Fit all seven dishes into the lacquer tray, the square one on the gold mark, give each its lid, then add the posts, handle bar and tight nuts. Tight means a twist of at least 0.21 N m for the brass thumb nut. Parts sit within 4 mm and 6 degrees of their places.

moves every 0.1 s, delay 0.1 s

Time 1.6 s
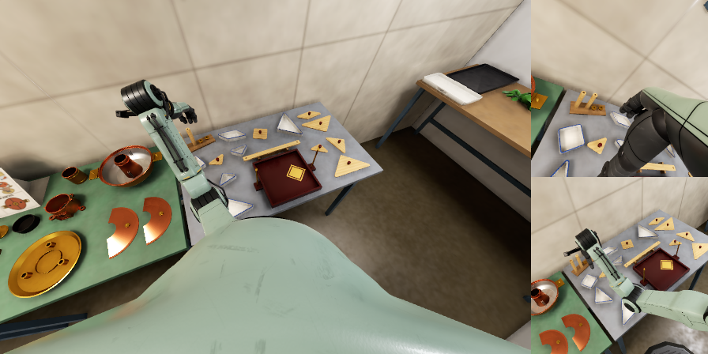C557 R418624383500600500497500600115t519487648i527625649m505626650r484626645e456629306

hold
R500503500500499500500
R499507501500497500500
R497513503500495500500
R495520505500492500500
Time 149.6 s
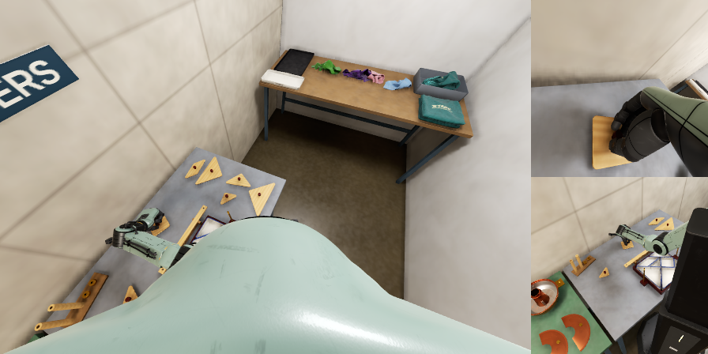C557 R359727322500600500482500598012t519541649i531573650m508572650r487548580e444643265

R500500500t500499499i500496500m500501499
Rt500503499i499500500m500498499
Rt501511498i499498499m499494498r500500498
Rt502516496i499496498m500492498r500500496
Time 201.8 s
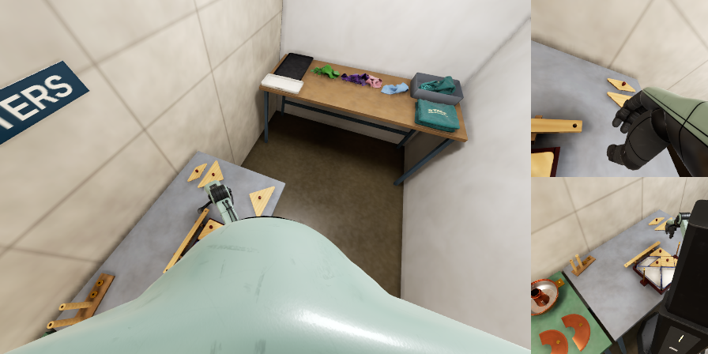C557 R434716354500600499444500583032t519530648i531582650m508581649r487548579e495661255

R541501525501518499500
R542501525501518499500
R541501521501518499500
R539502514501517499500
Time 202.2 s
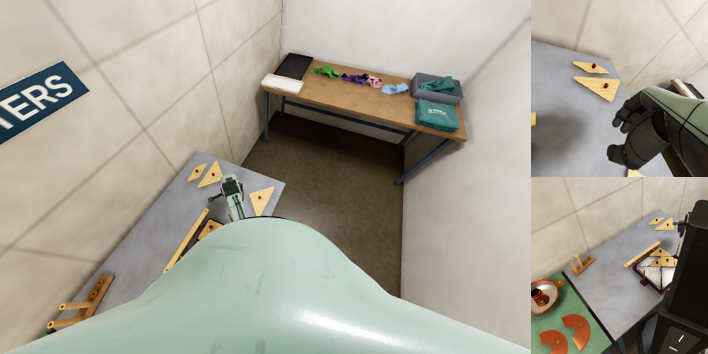C557 R454716366500600500471500596032t519530648i531582650m508581649r487548579e495661258

R537502507501517499500
R536502502500518499500
R535502498500518499500
R534503495500517499500
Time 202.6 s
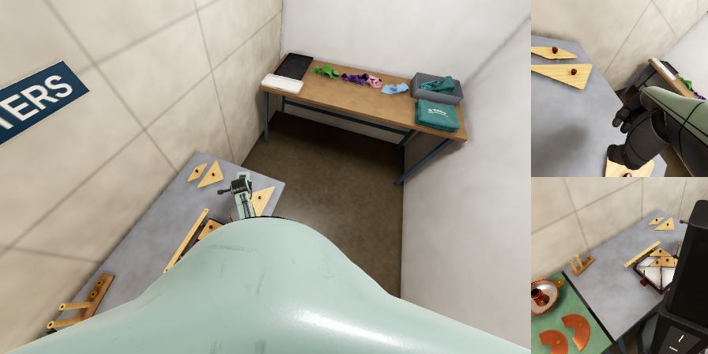C557 R471717370500600500497500600032t519530648i531582650m508581649r487548579e497661257

R533503493501517499500
R533503492501517499500
R530510492500516500500
R524519494500513500500
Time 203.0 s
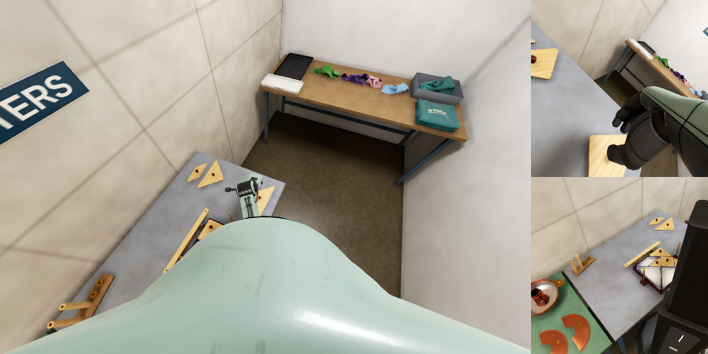C557 R486718368500600500523500597032t519530648i531582650m508581649r487548579e498661253

R514523496500508499500
R506522498
R501518499
R500513499
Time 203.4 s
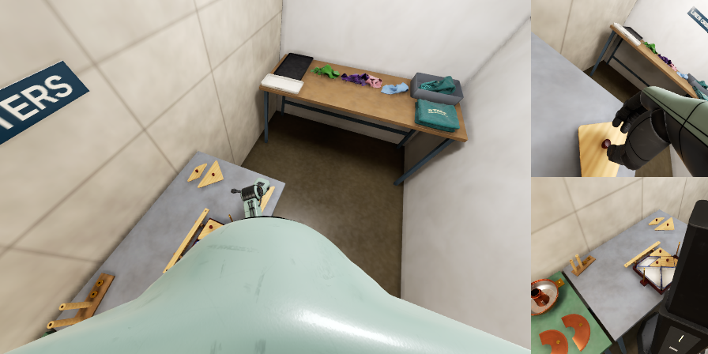C557 R493727366500600500535500594032t519530648i531582650m508581649r487548579e499662252

R499506499
hold
hold
hold
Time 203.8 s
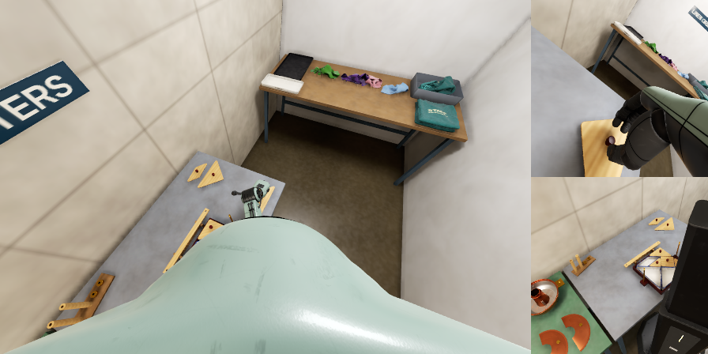C557 R492730366500600500535500594032t519530648i531582650m508581649r487548579e499662252

R500507499
R500514499
R500516498
R500514498
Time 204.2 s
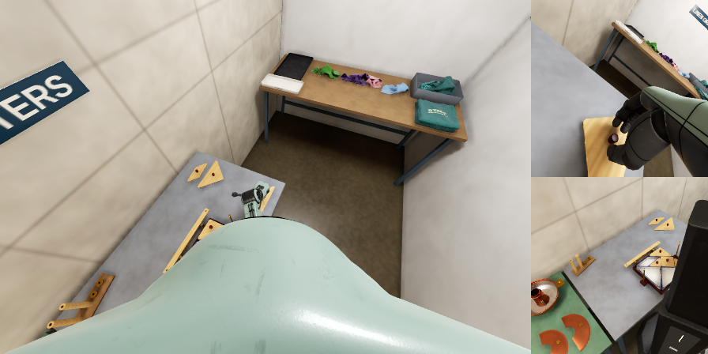C557 R492734365501600500535500594032t519530648i531582650m508581649r487548579e499662252

R500508498
hold
hold
Rt500503500i500497500m500497500
Rt500504500i500495500m500496500
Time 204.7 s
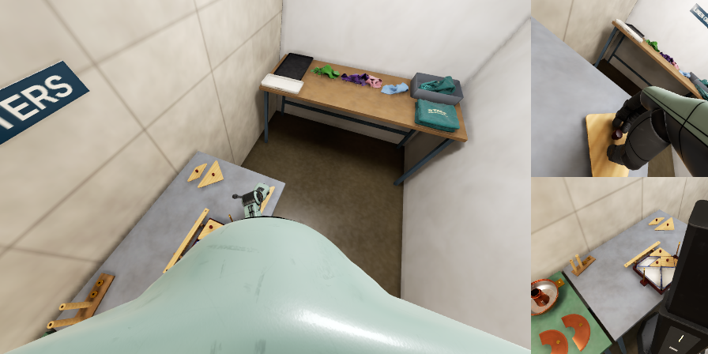C557 R492737365501600500535500594032t519530648i531582650m508581649r487548579e499662252

Rt500504500m500496500
Rt500504500i500495500m500496500
Rt500503500i500495500m500496500
Rt500503500i500495500m500496500
